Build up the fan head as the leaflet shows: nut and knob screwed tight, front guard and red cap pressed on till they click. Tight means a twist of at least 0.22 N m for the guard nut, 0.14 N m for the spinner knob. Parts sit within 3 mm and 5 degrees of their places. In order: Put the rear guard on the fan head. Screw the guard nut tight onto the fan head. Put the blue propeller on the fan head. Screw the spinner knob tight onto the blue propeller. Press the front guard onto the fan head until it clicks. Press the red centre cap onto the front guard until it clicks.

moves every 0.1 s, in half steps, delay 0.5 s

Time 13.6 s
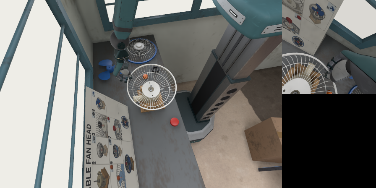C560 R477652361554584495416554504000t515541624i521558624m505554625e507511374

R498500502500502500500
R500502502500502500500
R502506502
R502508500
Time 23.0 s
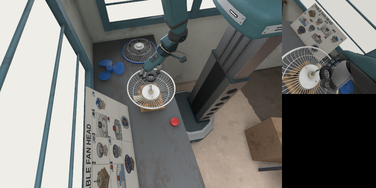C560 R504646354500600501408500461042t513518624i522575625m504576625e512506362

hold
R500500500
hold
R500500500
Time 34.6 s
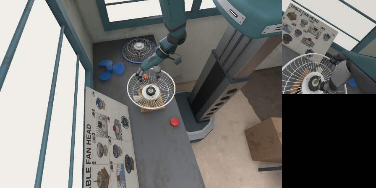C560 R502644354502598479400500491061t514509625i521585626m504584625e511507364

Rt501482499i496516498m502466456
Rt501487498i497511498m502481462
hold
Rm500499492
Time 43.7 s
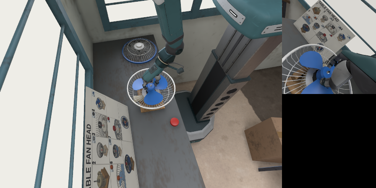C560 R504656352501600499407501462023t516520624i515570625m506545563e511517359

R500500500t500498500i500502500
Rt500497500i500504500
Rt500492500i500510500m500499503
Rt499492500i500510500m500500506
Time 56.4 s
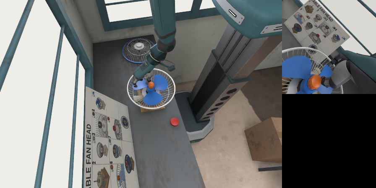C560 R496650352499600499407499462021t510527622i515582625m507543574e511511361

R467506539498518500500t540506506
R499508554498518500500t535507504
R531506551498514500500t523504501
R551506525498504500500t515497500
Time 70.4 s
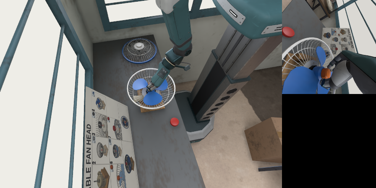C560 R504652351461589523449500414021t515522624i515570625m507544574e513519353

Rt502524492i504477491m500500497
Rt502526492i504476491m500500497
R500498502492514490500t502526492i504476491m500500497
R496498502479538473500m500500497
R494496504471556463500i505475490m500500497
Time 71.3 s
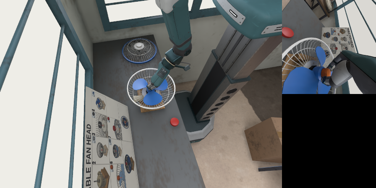C560 R504652351468592522442499419013t514526624i515563625m507544570e513516355

Rt517524492i491478489m500500497
Rt519524492m500501498
R502498502492512496500
R500498506478536489500t513526491i502476490
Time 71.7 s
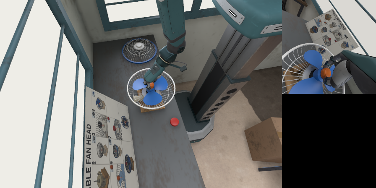C560 R504652352494600508415499447008t506528623i529558625m507544567e512513358

R500498508476540489500t511525491i504477491
R502500504488522494500
hold
R502498502
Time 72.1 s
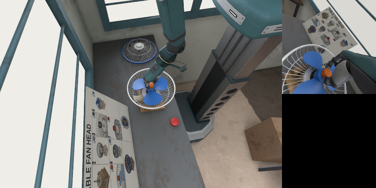C560 R504652351496600507414500449013t514526624i516563625m507545563e512513358

R502498502500500502500
hold
hold
R502500504484524496500
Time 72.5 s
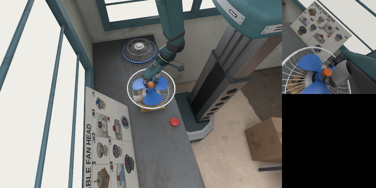C560 R504652352503600494405501468013t516527624i516564625m507545563e511513360

R502500508466548493500
R504500510458556495500
R504502512458552497500
R504500512474532499500t501519493i503474489
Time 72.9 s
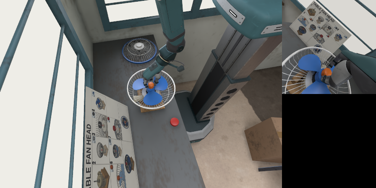C560 R504652352502600494405500468013t516527624i516564626m507545563e511514360

R506498510490512500500t496515495
hold
R504498506t495516495i499475489
Rt496513496i498479491
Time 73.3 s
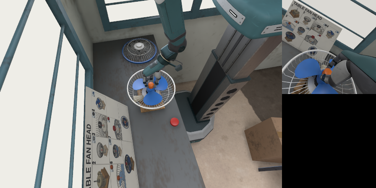C560 R504652351500595469400500500007t524532623i517563625m507545563e509520362

Rt499505499i499494498
Rt500500499i501502500
Rt500498499i502504500
Rt499496500i501504500
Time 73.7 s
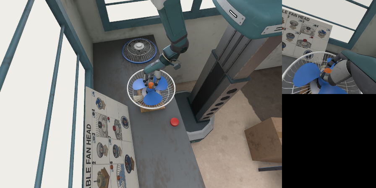C560 R504652352496592462401500510006t526532623i522561625m507545563e509521362

Rt493482501i499517500m500499505
Rt489478501i496521499m500498507
Rt490485501i495514500m500498508
Rt494495500i495503499m499500506
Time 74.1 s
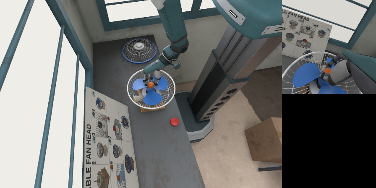C560 R504652352496592462401500510009t527530623i521564626m507545563e509521363

Rt498501500i497498500
Rm500501502
R500496500t499501500
R500492500504496502500m500500501
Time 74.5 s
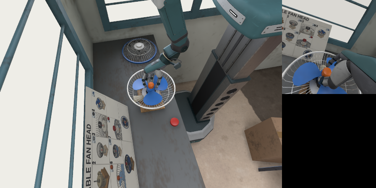C560 R504652352496592462401500510036t519512624i519583625m507543569e509521363

R500486496518476504500
R500480492536456509500
R500480488546440513500
R500484488550432515500
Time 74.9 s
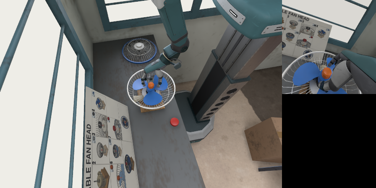C560 R504652352496592462401500510037t516511624i515582625m506544573e509521363

R502490488552428515500
R502492490548430515500
R502496494530456509500
hold
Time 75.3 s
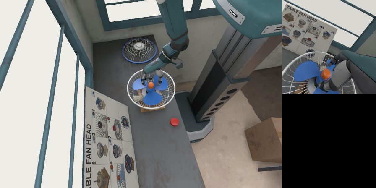C560 R504649352498598479401495486037t515511624i515582625m506544574e511513361

hold
hold
Rt500499500i500501500m500500501
Rt500494501i501507501m500501512
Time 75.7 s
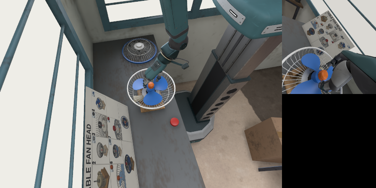C560 R504647351489599513421499438037t515511624i515582625m506544574e514508357

Rt500486501i503516501m499512533
Rt500481500i505517500m498541547
Rt500483498i505515498m498554537
Rm499544516
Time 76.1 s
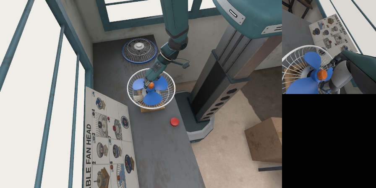C560 R504647351489598514423500436037t515511624i515582625m506543574e514508357

Rm500524502
Rm500513499
hold
R500502500t500511501i500489500m500488500
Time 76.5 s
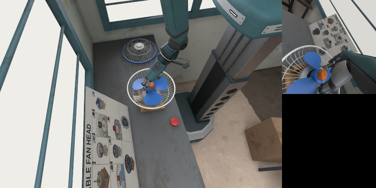C560 R504647351489598514423500436083t515492624i520602626m504578623e514508357

R500508500m500488500
R500514500t500514501i500489500m500488500
R500518500t500512500i500489500m500488500
R500518500t500512500i500488500m500488500
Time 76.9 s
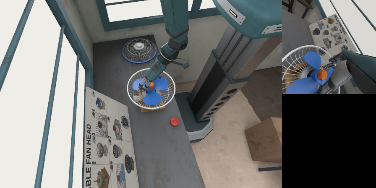C560 R504647351489598514423500436096t515488623i521604625m504605625e514508357

R500516502t500503500i500498500m500499500
R500510500t501514499i500493499m500497499
R500504500t500504500i500497500m500497500
Rt500499500i500499500m500499500
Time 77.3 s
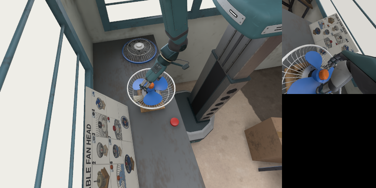C560 R504650351489598514423500436071t515503625i521589626m504589625e513511357

Rt500510499i500492500m500494500
Rt500499500i500499500m500499500
Rt500510500i500489500m500489500
Rt500510500i500488500m500488500
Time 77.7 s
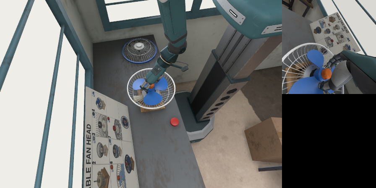C560 R504652351489598514423500436051t515515624i521580625m504582625e513513357

Ri500488500m500488500
Rt500510500i500494500m500488500
Rt500497500i500494500m500495500
Ri500499500
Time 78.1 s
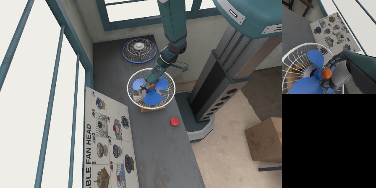C560 R504652351489598514423500436040t515519624i521573626m504575625e513513357

Rt500508498i500494498m500499499
Rt501517496i499490497m500496498
R500500502496506498500t501522494i499487495m500494497
R498500502490518494500
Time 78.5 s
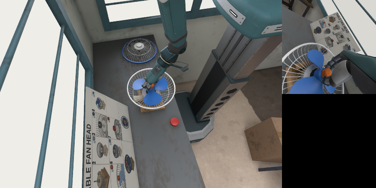C560 R504652351489598514423500436025t515525625i521565626m504565626e513513357

R496500502484528490500i499486495m500493497
R496498502482532488500
R496498504480534490500t504520494
R496498506478534491500
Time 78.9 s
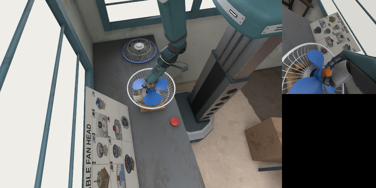C560 R504652351490599513422500438022t516527624i521563625m504564625e513513357

R498498506484528494500t507520495i500489497m501493498
R498498504492514496500
Rt510520495
hold
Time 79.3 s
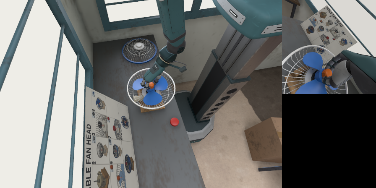C560 R504652351500600501410500457021t511526624i521561625m504564625e512513358

hold
hold
Rt510520494
hold
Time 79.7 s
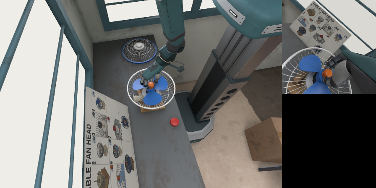C560 R504652351503600493405500469021t511527624i522561625m504565625e511513359

R498498502
Rt511520494
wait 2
R498498504490514498500
R498498506480528496500
R498498508476534495500
R498500508478532497500
R498500504486518498500
Rt510521494i498489496
Rt503518495m500491497
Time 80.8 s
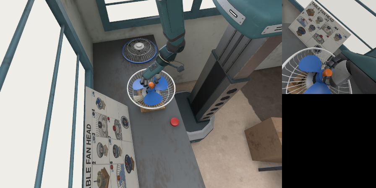C560 R504652351503599486402500478021t514527624i522561625m504565625e511514360

R500498504
R500498504498502500500t499516495
R500498506492510500500
R500498508488518498500
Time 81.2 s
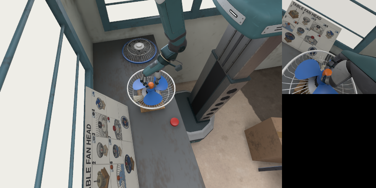C560 R504652351502597475400500492018t520529624i522559625m504565625e510516361

R500498508484520498500
R502498510484518500500t499517494i499492496
R502500508490512500500
hold
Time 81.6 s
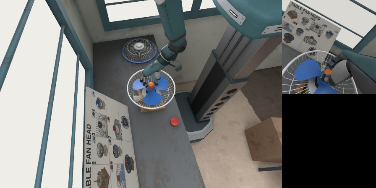C560 R504652351500596473400499495018t521529624i521559625m504564625e510517361

hold
R502498506t500514496i499494498m500494498
R502496506t500505499i500498499m500498499
Rt500499500i500501500m500501500
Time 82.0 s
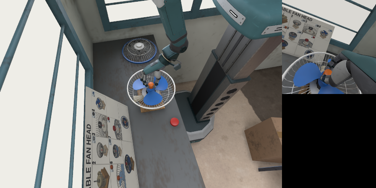C560 R503652351497593463400500507019t518528624i521559624m504564625e509520362

R502490510t500497500i500503500m500503500
R501468522502504500500t500496500i500504500m500505500
R499452530504504500500t498487499i500518500m500514500
R497466522t497489500
Rt497493500i499512500
R500500500t498499500
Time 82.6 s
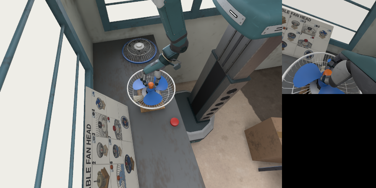C560 R503651351497593463400500508023t519525624i522561625m504565625e509519362

R500500498500500500500
Rm500501501
Rt500498501i500504501m500496499
Rt500490502i498513502m500483489
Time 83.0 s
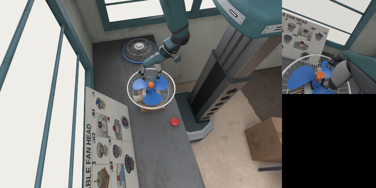C560 R503644356496594465401499510050t516513624i522579625m504578625e509512366

Rt500481500i496519500m501470471
Rt500479498i495518498m502471458
Rt500484497i496514497m501485465
Rm501494479
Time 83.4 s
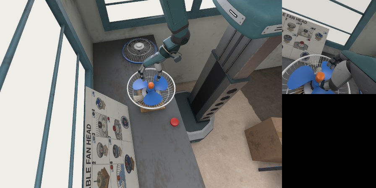C560 R503644356496594465401500510051t516514624i521579625m504579625e509512366

Rm501499492
Rm501499496
hold
hold
